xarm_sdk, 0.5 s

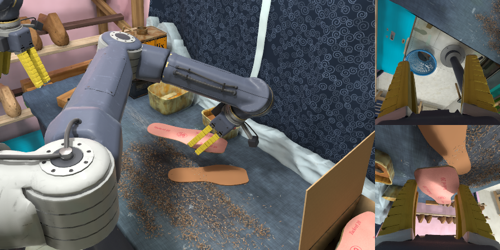R 494 -524 106, 38 40 -83, -73 69 -1, 85. L 621 -15 250, 0 0 -100, -46 -89 0, 110. Camera -284 -319 732, 80 -16 -58, -15 -99 5
right.set_servo_cartesian([494.1, -524.0, 105.6, -179.6, 33.6, -133.3])
right.set_gripper_position(658)
left.set_servo_cartesian([621.1, -14.8, 249.5, 180.0, -0.1, -27.1])
left.set_gripper_position(849)

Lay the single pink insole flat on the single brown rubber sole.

right.set_servo_cartesian([442.6, -589.2, 51.5, -179.4, 33.3, -111.5])
right.set_gripper_position(571)
left.set_servo_cartesian([621.1, -14.8, 249.5, 180.0, 0.0, -27.1])
